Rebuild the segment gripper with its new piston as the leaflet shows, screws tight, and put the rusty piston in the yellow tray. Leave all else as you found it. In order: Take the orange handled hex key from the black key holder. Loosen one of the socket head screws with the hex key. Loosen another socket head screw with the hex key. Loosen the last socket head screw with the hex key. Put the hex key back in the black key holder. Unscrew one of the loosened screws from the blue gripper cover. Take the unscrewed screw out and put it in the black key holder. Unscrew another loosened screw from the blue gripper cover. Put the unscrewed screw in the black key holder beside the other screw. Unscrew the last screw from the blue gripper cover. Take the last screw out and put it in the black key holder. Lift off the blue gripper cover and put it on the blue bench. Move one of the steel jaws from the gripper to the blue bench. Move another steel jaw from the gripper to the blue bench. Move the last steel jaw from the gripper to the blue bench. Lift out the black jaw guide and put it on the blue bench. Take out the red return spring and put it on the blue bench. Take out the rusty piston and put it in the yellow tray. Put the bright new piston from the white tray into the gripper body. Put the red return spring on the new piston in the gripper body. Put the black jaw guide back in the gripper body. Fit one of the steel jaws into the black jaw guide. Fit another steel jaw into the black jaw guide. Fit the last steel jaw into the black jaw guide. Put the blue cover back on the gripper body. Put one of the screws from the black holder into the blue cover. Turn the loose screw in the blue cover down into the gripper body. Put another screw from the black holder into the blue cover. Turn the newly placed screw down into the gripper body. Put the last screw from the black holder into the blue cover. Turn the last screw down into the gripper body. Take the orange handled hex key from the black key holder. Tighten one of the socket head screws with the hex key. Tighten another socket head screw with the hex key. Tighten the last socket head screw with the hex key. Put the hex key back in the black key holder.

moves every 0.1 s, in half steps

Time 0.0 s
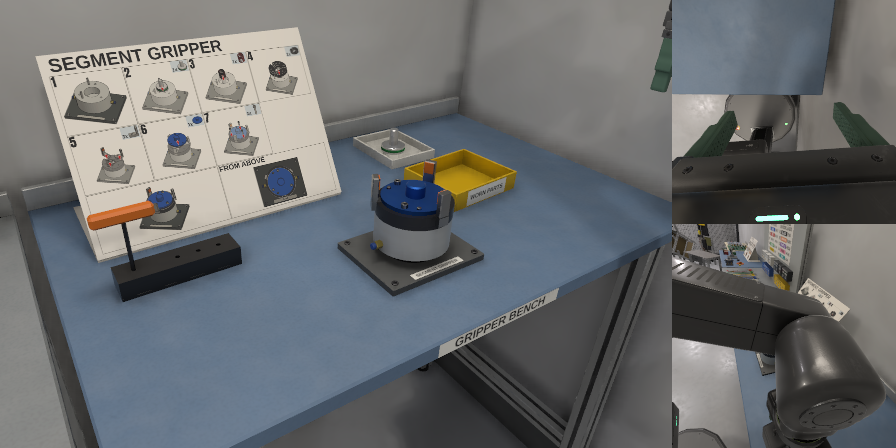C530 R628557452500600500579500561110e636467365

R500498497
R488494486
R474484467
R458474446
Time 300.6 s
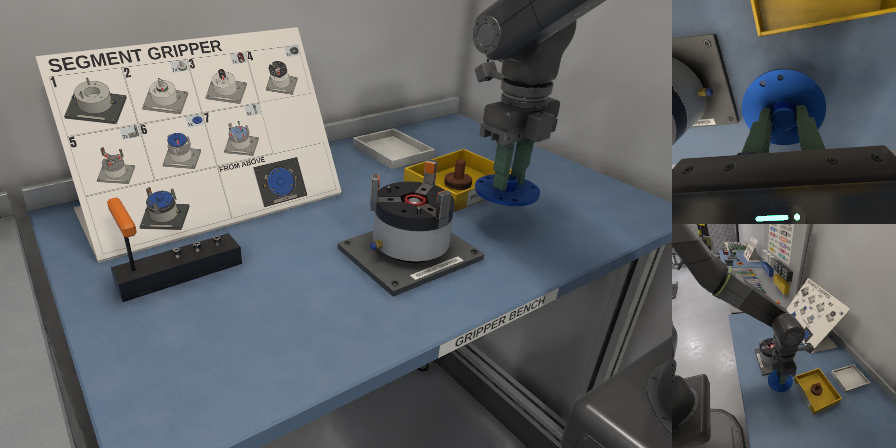C530 R567591439500600500585500553027e589469376

R447410475
R434420468
R421438464
R414454460
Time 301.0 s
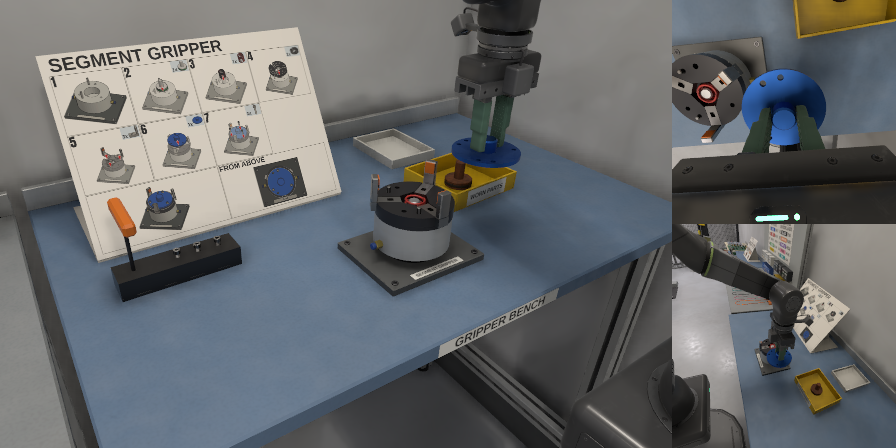C530 R553574433500600500585499553027e593466365

R408474457
R410490456
R418508461
R434522471
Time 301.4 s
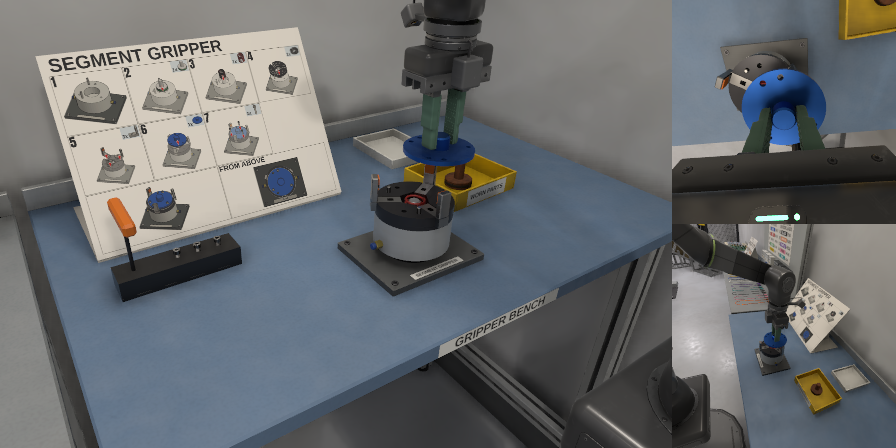C530 R534572424501600500585499553027e587467364

R460530484
R486532492
R500520497
R501506499
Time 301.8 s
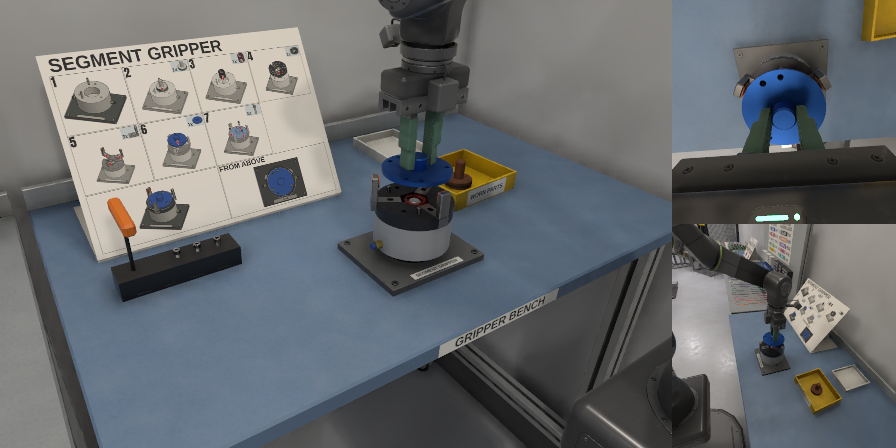C530 R529577421500600500585500553027e583468366

hold
hold
R503504497
R501512496
R501518496
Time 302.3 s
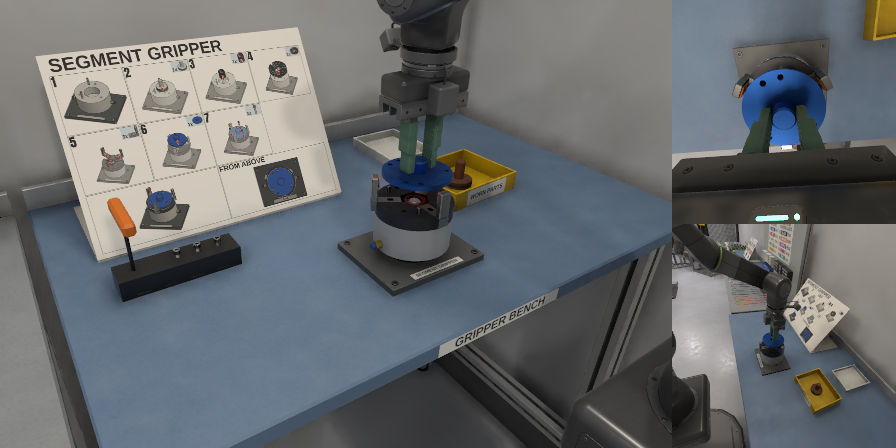C530 R529579421500600500585500553027e582468366

R501520499
R503522500
R503520500
R503516500
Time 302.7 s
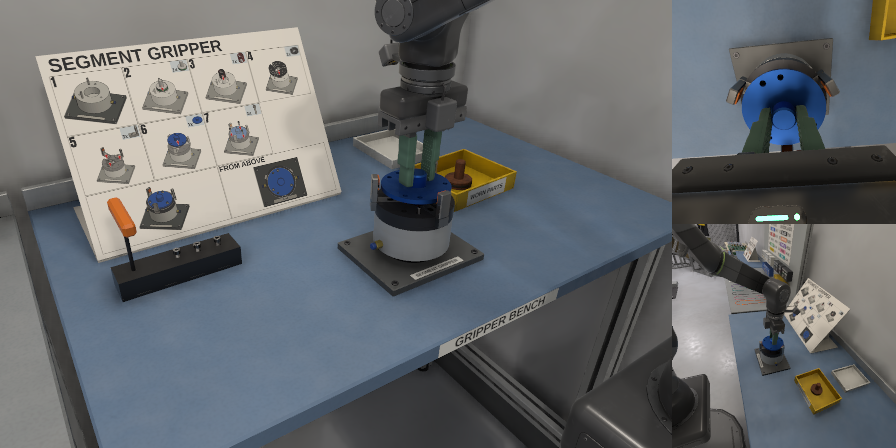C530 R529584421500600500585500553027e580469368

R500512500
R501510499
R501508499
R503506500
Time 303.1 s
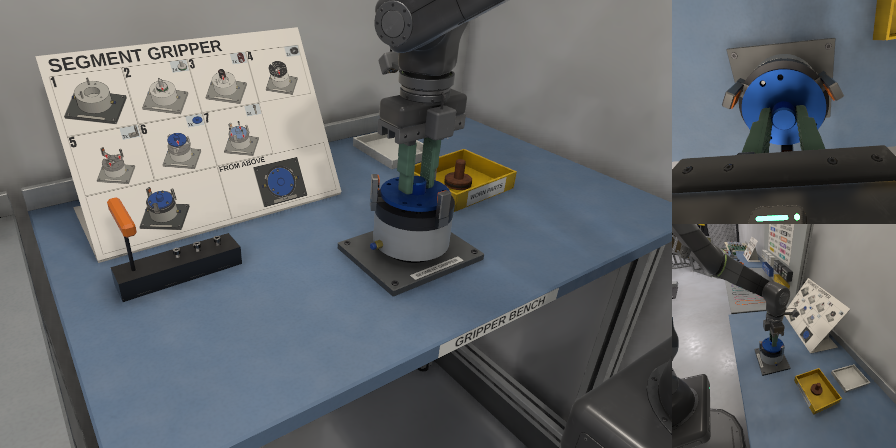C530 R529587421500600500585500553027e578470369

hold
hold
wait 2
R501504499
R503508500
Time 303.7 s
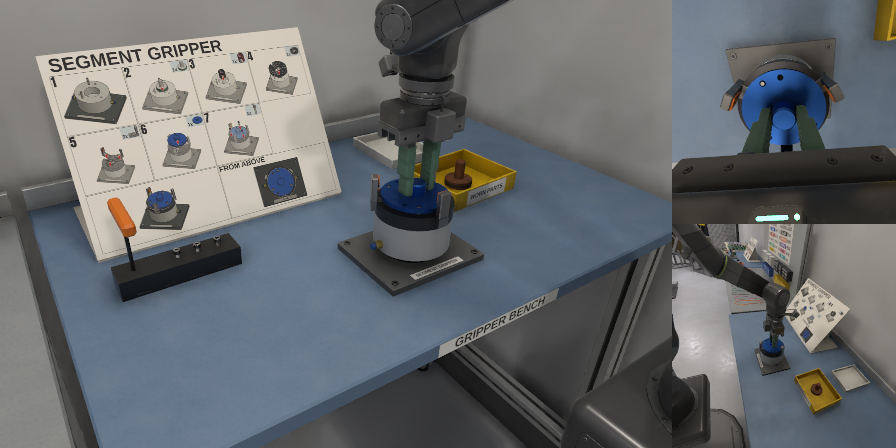C530 R529587421500600500585500553027e578470369

R503506500
hold
hold
R501504501500500500515
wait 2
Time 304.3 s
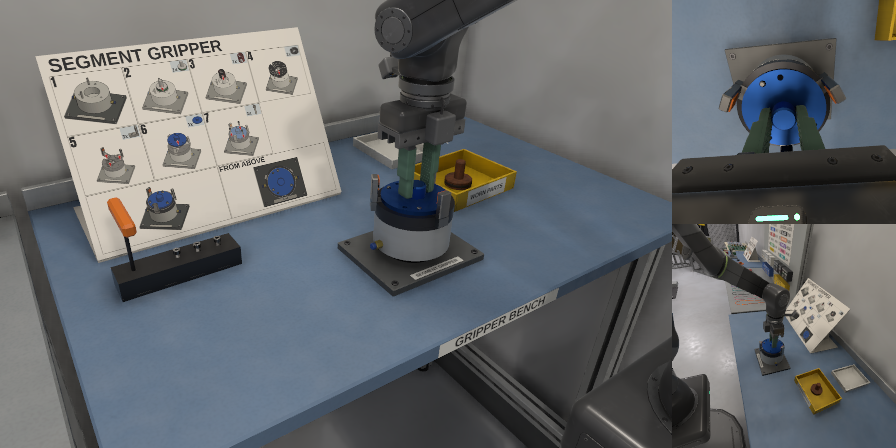C530 R529588421500600500585500553032e577470369

hold
R501498499
hold
R503486497
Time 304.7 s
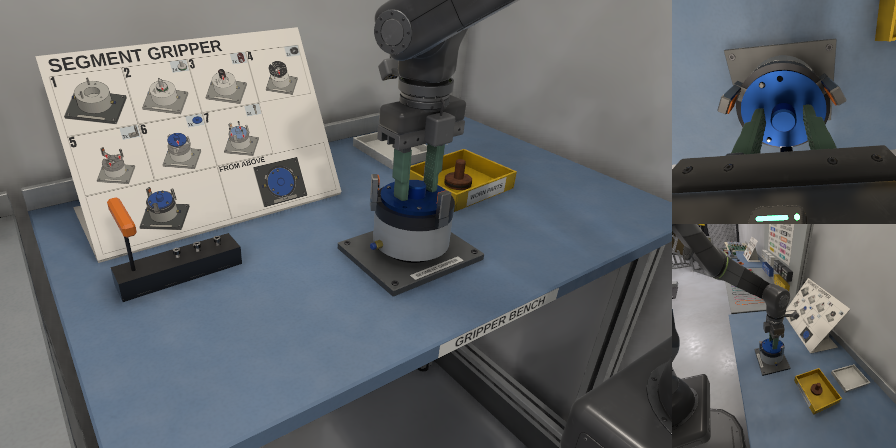C530 R529588421500600500585500553042e577470369

R503464497500498500500
R490450496501488501500
R472450495500476500500
R445464494500462500500
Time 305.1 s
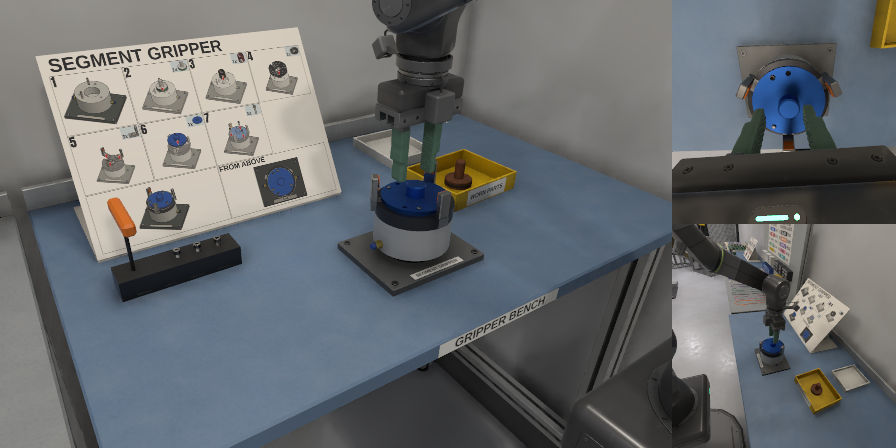C530 R526580420500600500579500561042e580469366

R418480497500448500500
R401494494500440500500
R392504492500438500500
R391512490500438500500
